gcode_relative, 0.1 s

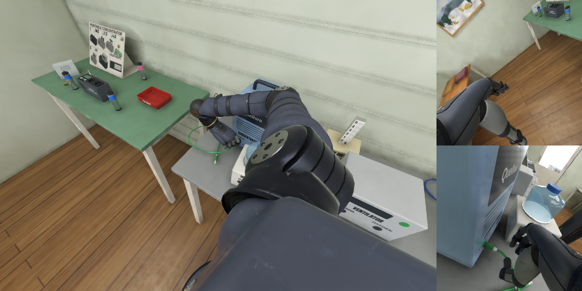R 326 -543 75, -6 -27 -96, -99 12 3, 13, tips 18 27 106, 17 66 107, 6 43 74, -10 41 66, -22 39 59. L 430 218 413, 0 0 -100, -100 0 0, 96, tips 15 12 123, 21 -106 124, 4 -106 125, -13 -107 122, -28 -104 102. Base. Head -58 50. Camera 91 -66 681, 34 -54 -77, -85 -53 0

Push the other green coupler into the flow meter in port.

T1 G91 G1 X-0.6 Y-0.7 Z3.9 A0.0 B0.0 C0.0 S13.3
T2 G91 G1 X0.2 Y-0.6 Z3.8
